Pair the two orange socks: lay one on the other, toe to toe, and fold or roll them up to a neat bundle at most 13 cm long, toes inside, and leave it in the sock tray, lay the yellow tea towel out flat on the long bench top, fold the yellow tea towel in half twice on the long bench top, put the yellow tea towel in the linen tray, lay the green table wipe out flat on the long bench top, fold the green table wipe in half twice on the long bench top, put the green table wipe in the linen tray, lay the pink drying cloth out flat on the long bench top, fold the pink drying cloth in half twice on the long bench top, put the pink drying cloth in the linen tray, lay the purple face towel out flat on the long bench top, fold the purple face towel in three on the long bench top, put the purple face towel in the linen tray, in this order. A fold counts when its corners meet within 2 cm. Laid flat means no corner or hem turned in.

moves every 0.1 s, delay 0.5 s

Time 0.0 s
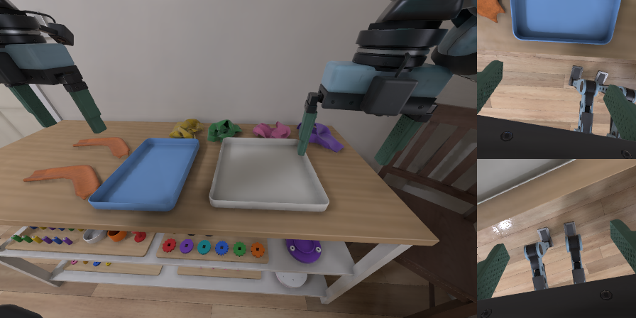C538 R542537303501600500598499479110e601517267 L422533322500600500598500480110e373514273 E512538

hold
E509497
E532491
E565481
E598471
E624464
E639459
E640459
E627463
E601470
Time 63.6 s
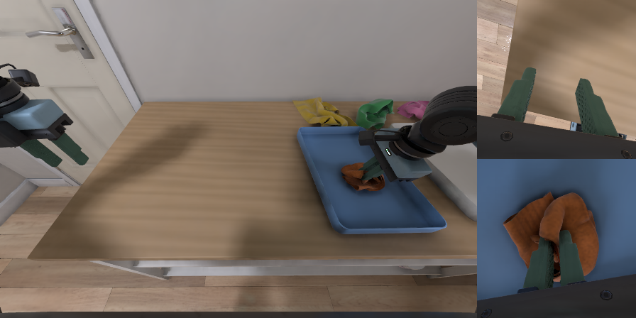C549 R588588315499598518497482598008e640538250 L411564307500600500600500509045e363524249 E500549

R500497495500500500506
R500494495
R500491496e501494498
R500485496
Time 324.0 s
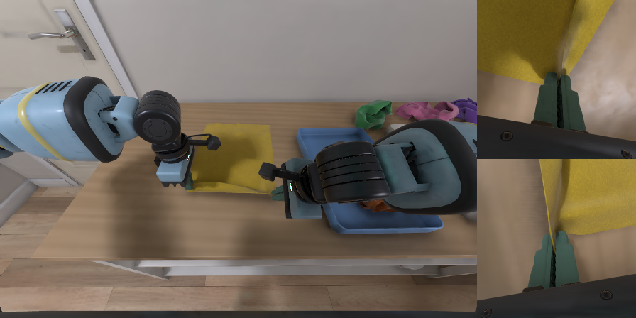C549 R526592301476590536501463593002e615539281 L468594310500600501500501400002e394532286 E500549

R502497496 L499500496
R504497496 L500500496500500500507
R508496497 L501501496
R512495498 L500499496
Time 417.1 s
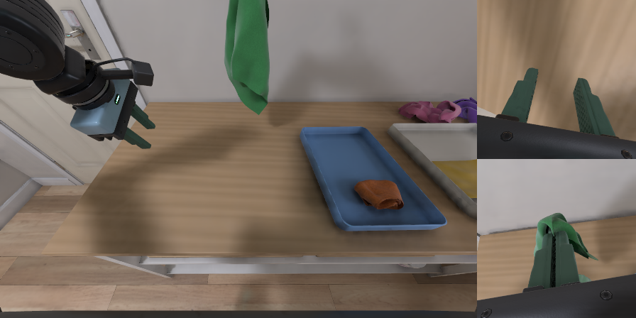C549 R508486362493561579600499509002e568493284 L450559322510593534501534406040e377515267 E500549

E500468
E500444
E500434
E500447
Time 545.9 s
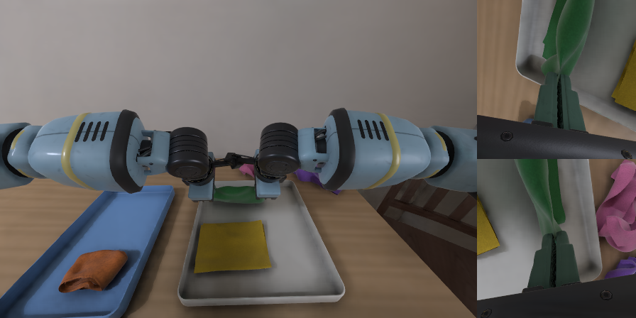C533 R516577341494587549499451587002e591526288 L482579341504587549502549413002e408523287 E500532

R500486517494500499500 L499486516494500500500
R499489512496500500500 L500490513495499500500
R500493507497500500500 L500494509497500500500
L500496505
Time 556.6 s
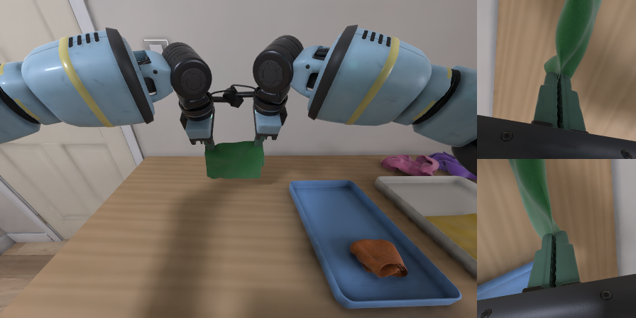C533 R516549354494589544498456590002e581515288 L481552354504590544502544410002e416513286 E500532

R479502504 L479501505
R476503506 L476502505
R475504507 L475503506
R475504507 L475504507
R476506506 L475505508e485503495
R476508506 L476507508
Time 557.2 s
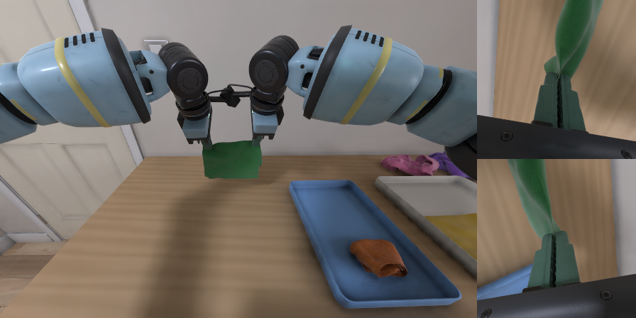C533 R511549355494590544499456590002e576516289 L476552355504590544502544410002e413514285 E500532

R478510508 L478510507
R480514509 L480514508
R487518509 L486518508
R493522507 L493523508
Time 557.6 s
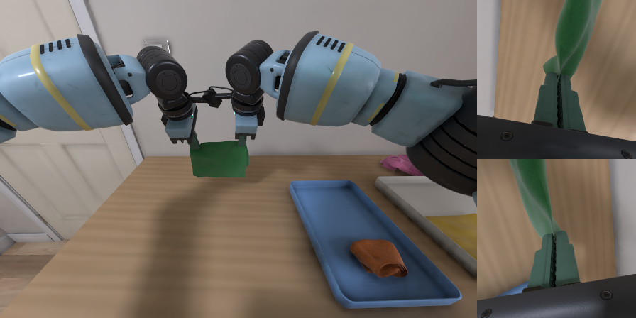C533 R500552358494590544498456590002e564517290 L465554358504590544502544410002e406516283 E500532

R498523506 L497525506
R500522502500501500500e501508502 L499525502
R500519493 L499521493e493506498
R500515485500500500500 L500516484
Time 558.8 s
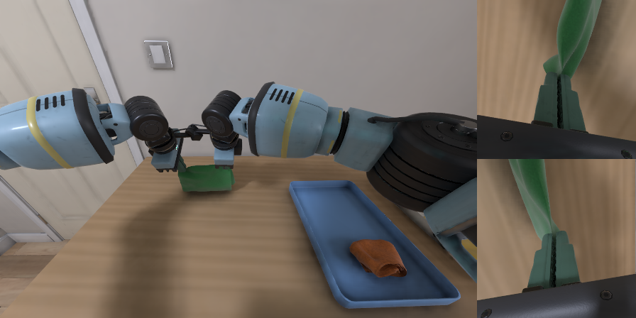C533 R491572353494589545499455589002e562525293 L456574354504589545502544410002e393526280 E500532

R500519482 L500516482
R500520484500500500500 L500517483501500500500
R500521485501500500500e503504501 L500518485e494505497
R501522486 L500519486
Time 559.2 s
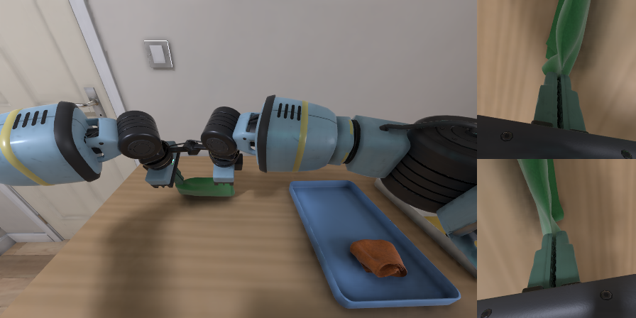C533 R492578344494589545499455589002e566527293 L456580345505589545501545411002e389528277 E500532

R501522486 L500520487
R500521487 L500521487501500500500
R500518490 L500517490
R500511494 L500511494
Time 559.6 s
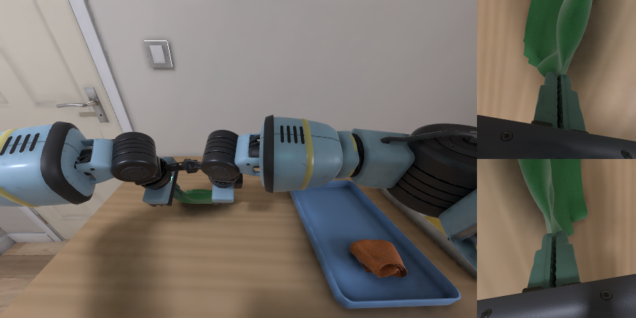C533 R492586337494588546499454589002e568529293 L456587337504589546502546411002e386530275 E500532

R500505498 L500505497
hold
hold
hold
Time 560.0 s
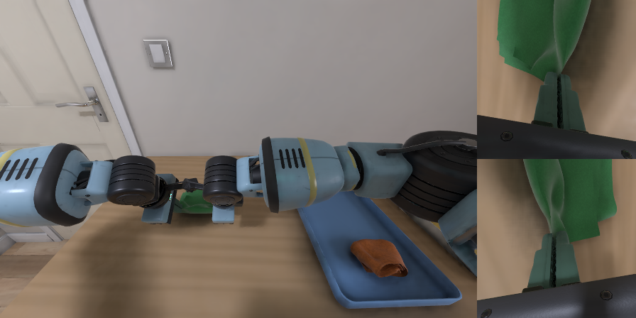C533 R492595331494588547499453588002e569533294 L456596331504588547502547412002e384534275 E500532

R500500497501500500514 L500500497500500500514
R500500494501500500530 L500500495500500500530
R501499493 L499498494
R503498494 L497497494
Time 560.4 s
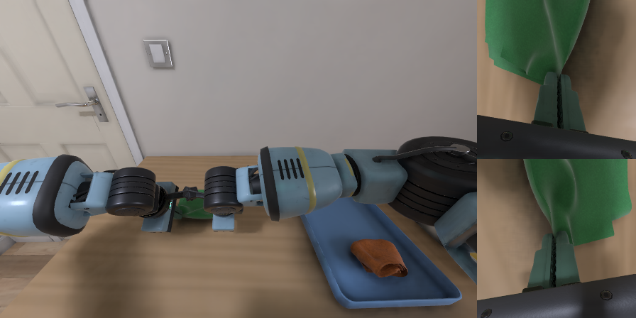C533 R492597330494588547499453588002e569534294 L456597330504588547502547412002e384534275 E500532

R509497495 L491497495
R514497497 L485497496e487496488
R517495499e517493497 L482495498
R519493500499500500500 L482493500499500500500
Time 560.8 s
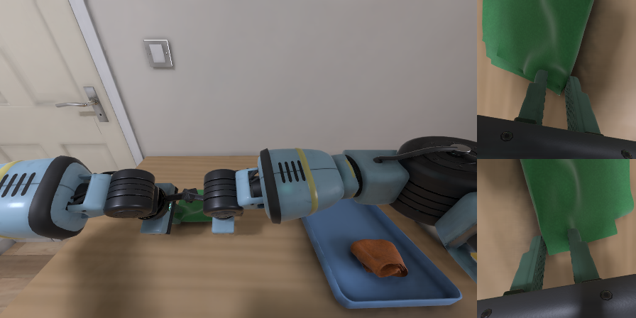C533 R492597328494588547499452588032e569533294 L456597328504588547502547412032e383534274 E500532

R519491503497500500500 L484492502497500500500
R519493505494500500504 L486492503494500500504
R522488510492500500500 L484489504492500500500
R527485512490500499500 L480487504490500500500
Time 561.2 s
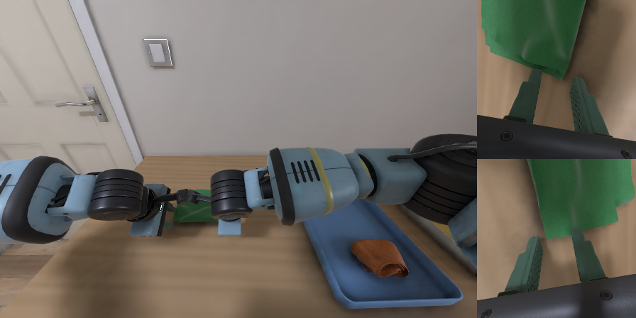C533 R497595326494588547499452588032e575532293 L451595326504588547502547412032e379533269 E500532

R529484513489500499500 L478486504489500500500
R528485512489500500504 L479485504490500500504
R522489509492500500500 L484488503492500500500
R514493506495500500500e507495497 L490492501495500500500
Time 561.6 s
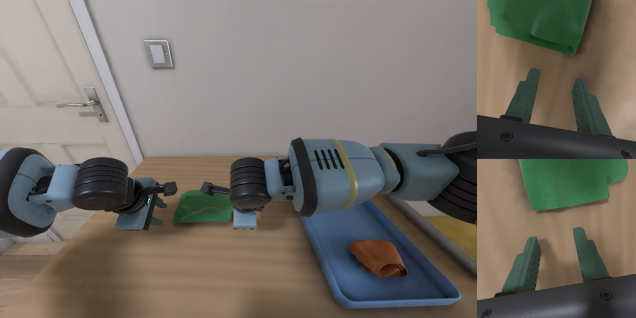C533 R508591329494592539499461592036e583530291 L443591328505592539502538408036e376532266 E500532

R507496503 L495496500497500500500
hold
hold
hold
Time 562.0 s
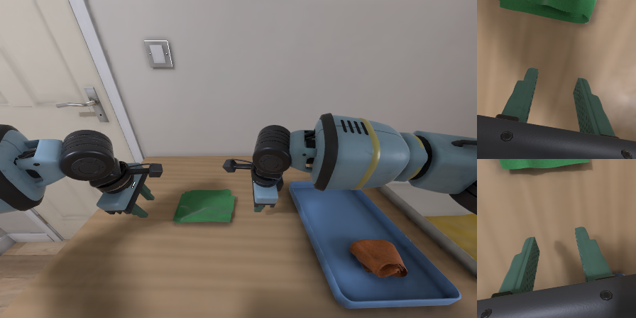C533 R518585334494596526499474597040e590529289 L435586329505597526502526403040e374530264 E500532

R504499500499498500500 L505498503500504501500
R508497501499496500500 L510496506499509501500
R513496502498495500500 L516495509498512502500
R515495502498494499500 L518496510498515502500
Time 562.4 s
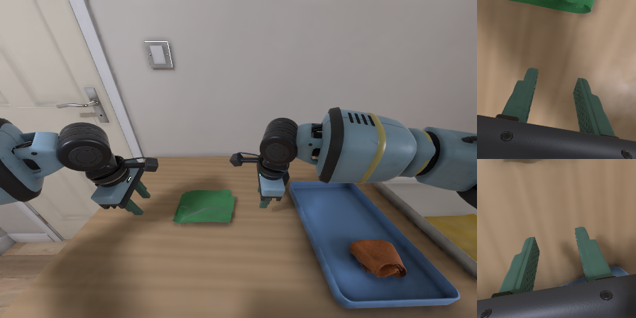C533 R519585335494597525499475597040e591528289 L434586329505597524502524403040e375530264 E500532

R516494502498493499500 L519496510498516502500
R515493502498493500500 L519496510498516502500
R515494501498493500500 L520496509498516502500
R514495502498493499500 L521497509498516502500
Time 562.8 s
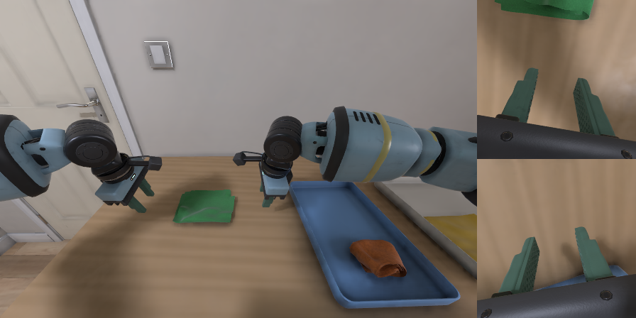C533 R523584335493597522493477597040e594529288 L439584332506597521488522403040e378529268 E500532

R513495502498493499500 L521498509498516502500e521495515
R513495502497492500500 L521499509498516502500
R513495502497492500500 L522498509498516502500
R512496503498493500500 L523499508497516502500
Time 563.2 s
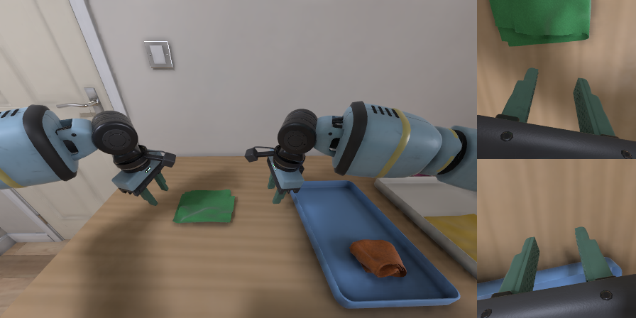C533 R530581336492598519482480596040e599529286 L447582336508598516464518409040e385528274 E500532

R511496503498493499500 L522499508498516502500
R511496503498493499500 L522500508499516503500
R510496503499492499500 L523501508499516503500
R511496503499491499500 L525502507499516503500
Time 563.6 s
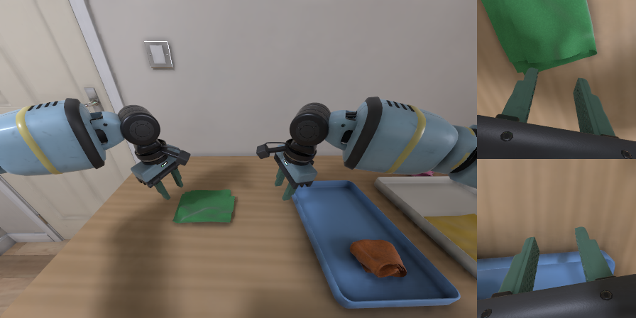C533 R536579337490599514471484594040e602529284 L457581340508599511442514420040e395527281 E500532

R511496503498491499500e502500500 L526502507500516503500e528499510
R511496504498491500500 L526502507500516503500
R510496504499491500500 L526502507500516503500
R510496504499491499500e500496499 L526504506500516503500
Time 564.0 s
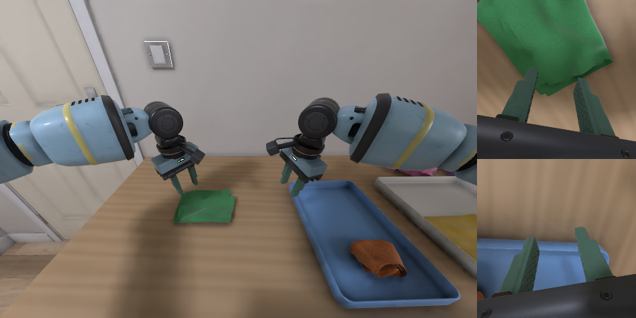C533 R540577338490599511462486591040e603529284 L465582343506600507426509433040e406528287 E500532

R509496504499492499500 L526505506500516502500
R507496503499492499500 L525505506500516502500
R506498503498491499500 L525506505499516503500
R504499503499491499500 L525507504500516503500
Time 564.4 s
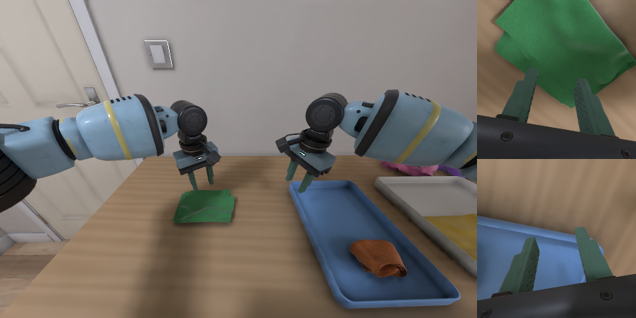C533 R545575340489599507448489585040e604530283 L478583346503600505410505456040e419528291 E500532

R502500501499491499500 L524513502500515503500
R501500500499492499500 L522519500500514503500
R500500500500494500500 L517520500500510502500e520508501
R500499500500497500500 L511516500500506501500
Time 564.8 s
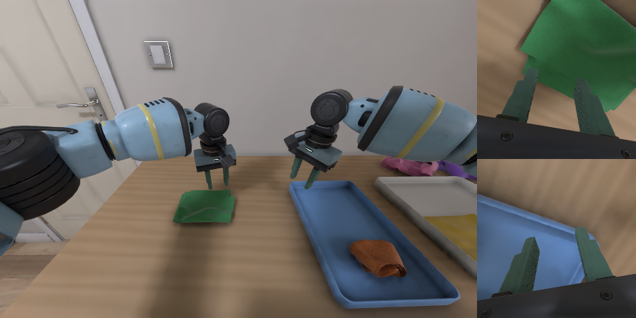C533 R548574342490599503437491577040e604529283 L489585349500600503402501479040e432531294 E500532

R500499500 L505508500
L501502500
hold
hold
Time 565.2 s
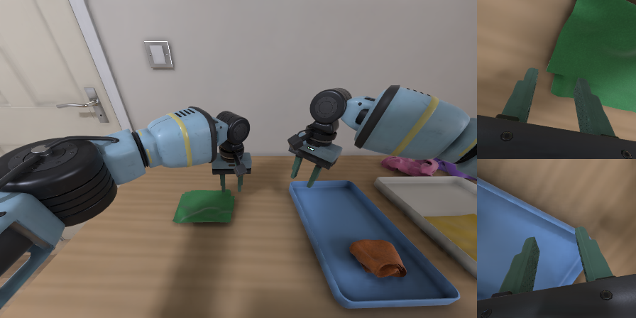C533 R548573342491600501430492571040e603529284 L497591349497600503400497496040e443534294 E500532

L501509497500500498500
L502518494500500496500
L501518495
L501512499
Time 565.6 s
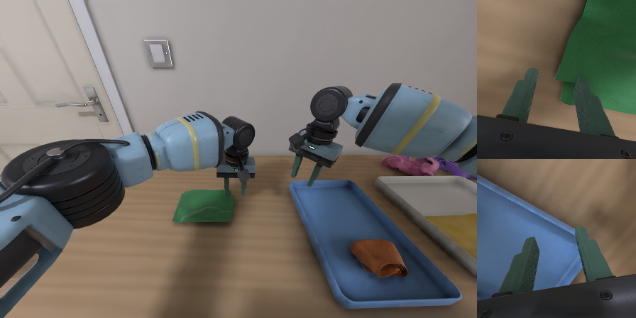C533 R548573342491600501429493570040e603529284 L498593349497600503400497498040e444535294 E500532

L500507500
L500504500501500500494
L499502500
L498501500500500500492
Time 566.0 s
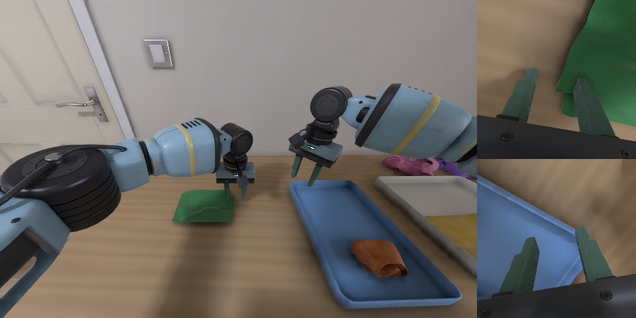C533 R548573342491600501429493570040e603529284 L499599347500600503400500498040e441538295 E500532

L497501500
L496500500500500500494
L496500500
L497499500500500500495
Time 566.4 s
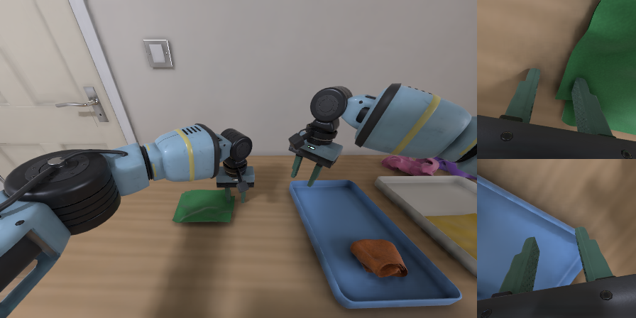C533 R548573342491600501429493570040e603529284 L498601347500600504400500498034e441539295 E500532

L497500500
L497500500500500500494
L497500500
L497500500500500500496
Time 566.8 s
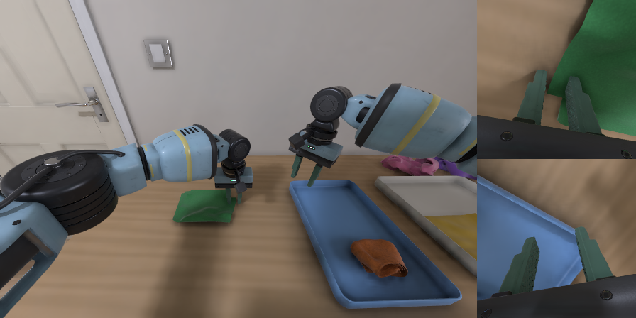C533 R548573342491600501429493570040e603529284 L497601347500600504400500498022e439539295 E500532

L496500500
L496500500500500500495
L496500500
L497500500
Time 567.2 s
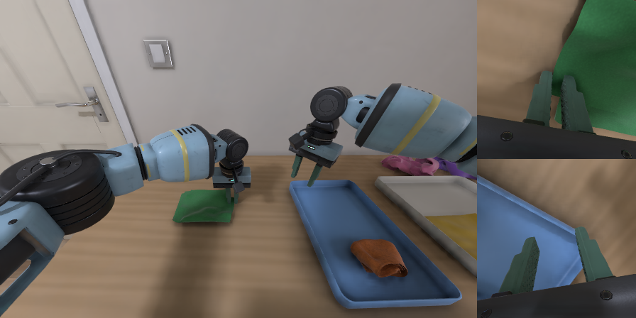C533 R548573342491600501429493570040e603529284 L495601347500600504400500498006e438539295 E500532

L498500500
L499499500
L499496500
L499492500e500492499
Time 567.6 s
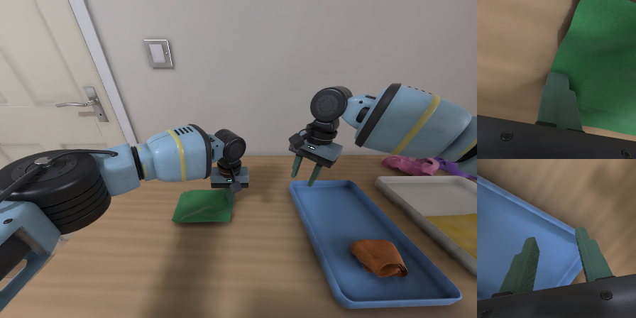C533 R548573342491600501429493570040e603529284 L494601347500600504400500498000e436539295 E500532

L497488499
L496486498
L493487496498496500500
L492487496497493500500
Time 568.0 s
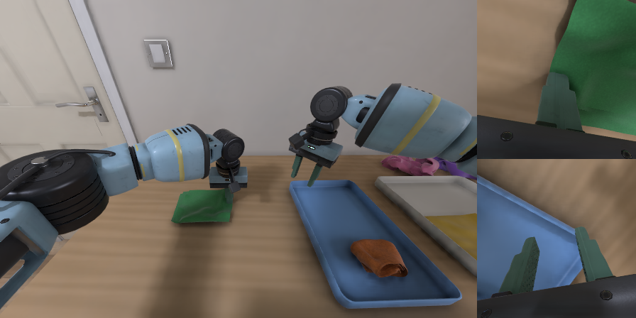C533 R548573342491600501429493570040e603529284 L493600347500600504400500498000e436539295 E500532

L493490497497494500500
L494494497498496500500
hold
L499499500
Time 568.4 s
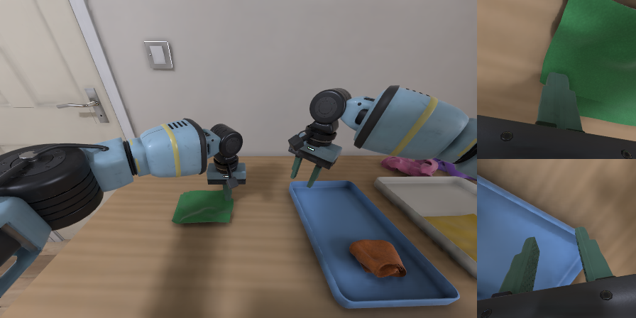C533 R548574342491600501429493570040e603529284 L491596347500600503400500496000e434536295 E500532

hold
hold
L505501501500502501520
L509503503500503502540
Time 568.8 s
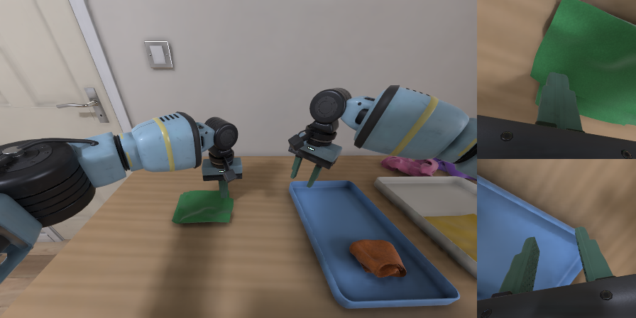C533 R548574342491600501429493570040e603529284 L489593345500600500401500489000e432534294 E500532

R500500500500499500500 L511504504501504502500
L510505505501504502500
L507508504501504503500
L505511502501504503500
L502512501
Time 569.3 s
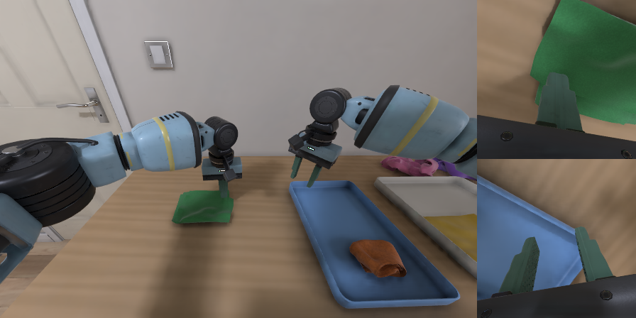C533 R548574342491600501429493570040e603529284 L491593346499600500400499491007e435535295 E500532

L501512501
L500512500
L500511500
L499509500
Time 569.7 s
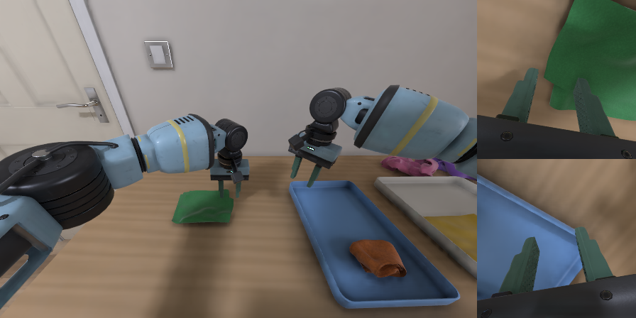C533 R548574342491600501429493570040e603529284 L494596348496600502400496497040e441537295 E500532

L499506500
L499503500e501498501
L499503500500500500494
L498502500
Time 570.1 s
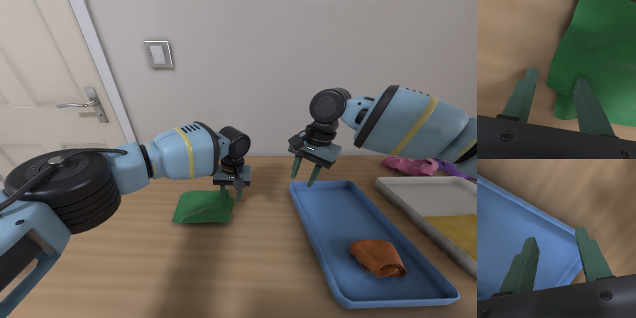C533 R548574342491600501429493570040e603529284 L494601348495600502400495498040e441540295 E500532

L497502501499500501493
L496502500
L497502499500500500494
L496502500
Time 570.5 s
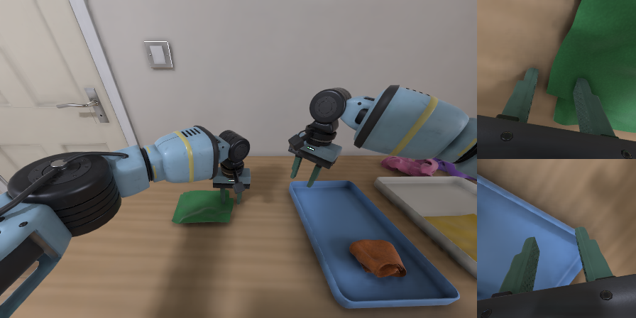C533 R548573342491600501429493570040e603529284 L494602348495600502400495498040e441539295 E500532

L496502500500500500495
L496501500
L497501500500500500494
L498499501
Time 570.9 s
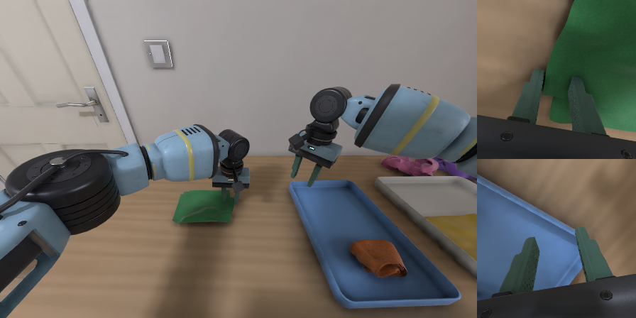C533 R548573342491600501429493570040e603529284 L493602348495600502400495498022e440539295 E500532

L498498500500500500496
L499498500
L499498500500500500497
L500498500
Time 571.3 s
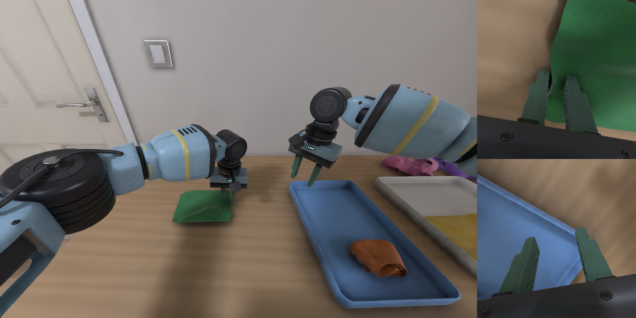C533 R548573342491600501429493570040e603529284 L492602348494600502400494498013e439539295 E500532

hold
hold
hold
hold
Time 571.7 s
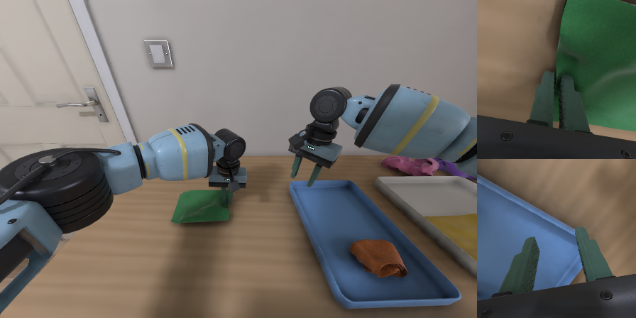C533 R548573342491600501429493570040e603529284 L491601348494600502400494498003e438538295 E500532

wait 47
L500499500
L499495499
L498490498500499499500
L496484497499497498500
L494482496499495496500
L494485497499494496500
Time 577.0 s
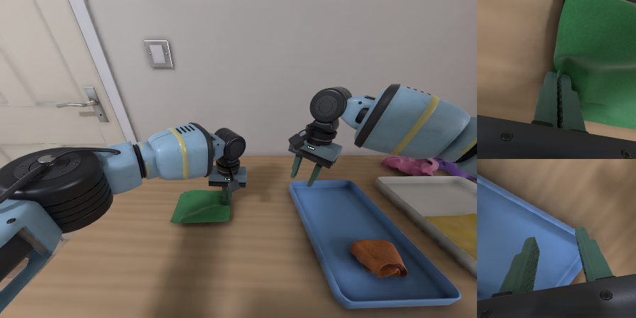C533 R548573342491600501429493570040e603529284 L491601348494600502400494498002e438538295 E500532

L495491497499495497500
hold
L500499499
hold
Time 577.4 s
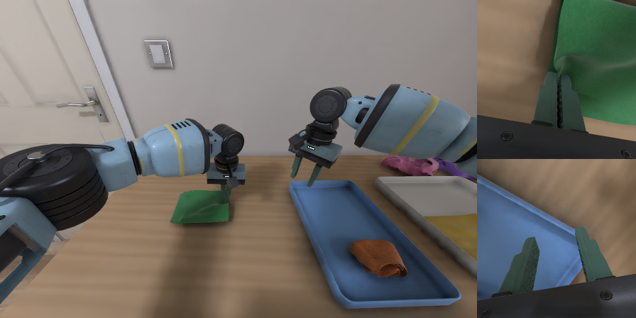C533 R548573342491600501429493570040e603529284 L490596347497600501400497495002e434535295 E500532

hold
hold
R498501502501498500500 L497498498499496499500
R496502504501496499500 L495496496499492498500e490494498
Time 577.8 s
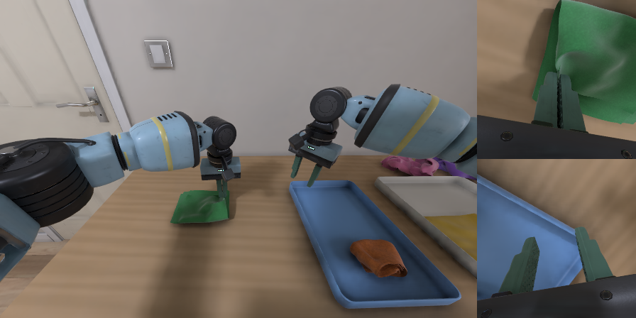C533 R548573342491600501429493570040e603529284 L488592346500600501401500490002e431534294 E500532

R492503505501493498500 L492494494499489498500
R489504506501492498500e488498506 L491492492499486497500
R489504507501491499500 L490492492498485497500
R488504508501491499500 L491494492498485497500
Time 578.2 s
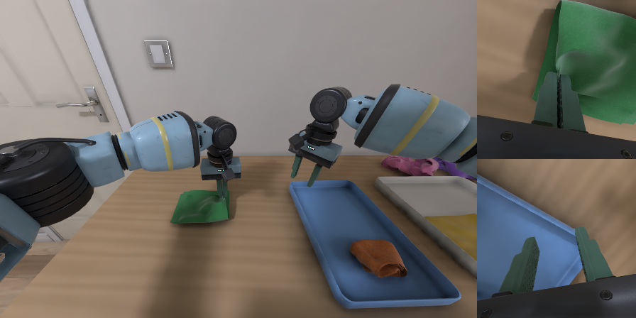C533 R548573342491600501428492569040e602529284 L488592345501600500401501487002e430534294 E500532

R487505508501491498500 L492496491498485497500
R485505507501491498500 L492495491498485497500
R484505506501491499500 L493495491499485496500
R485505506502491499500 L495495491499485496500
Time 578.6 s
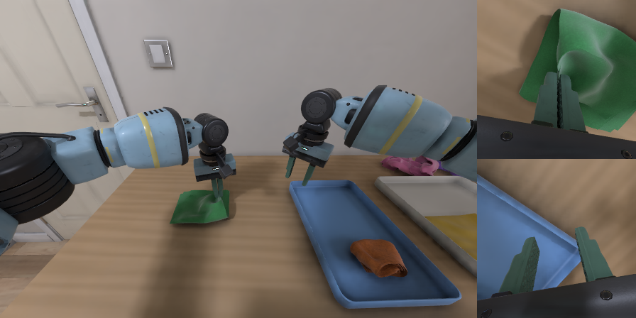C533 R544575345493600502420493560040e598529286 L484589342505600499405504468002e424531293 E500532

R484506507502491499500 L496496491499486496500
R483506507501491499504 L496497492500486496500
R482506507501491499500 L495497492500485496500e483495493
R481505507502491499500 L496497491500485496500
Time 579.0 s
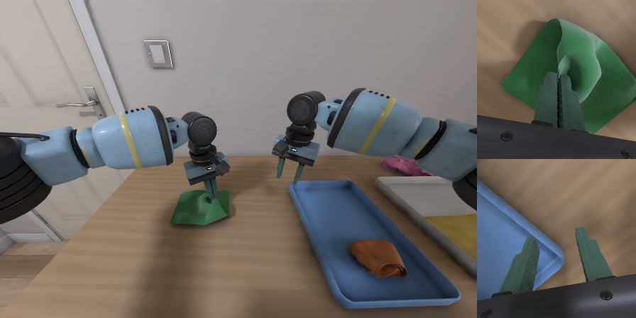C533 R538577348495600502413495548040e590530289 L481587338510599498415508448002e416531291 E500532

R479506507502491499500 L497497490500485495500
R477507506501492499500e477502504 L497498491500486495500
R476508505501492499500 L497498492500486496500e485498493
R475507504502491499500 L497499491500485496500
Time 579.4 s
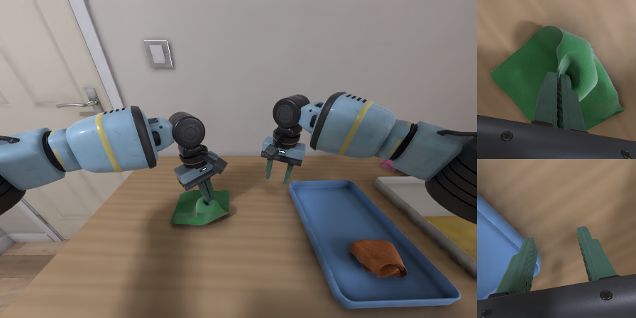C533 R529580352496600504406495534044e583532292 L479585334517599502431513428002e409530288 E500532

R474508503502491499500 L498498491501485496500
R471512503501491499500 L498501491501486496500
R469511503502492500500 L498500492501486496500
R469511502502492500500 L498500492501486497500
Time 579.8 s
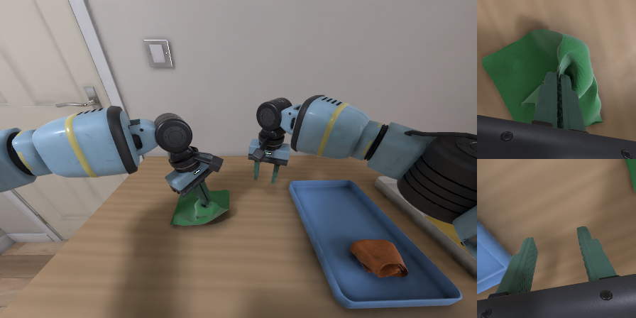C533 R521582354497600505403496523044e573532293 L478584330522597505447517417002e402529285 E500532

R469511501501493499500 L499500492502487497500e491495493
R470511501501493499500e466505496 L500500492502488497500
R476509500501495499500 L499500494501491498500
R485504501501497500500 L500500497500494499500
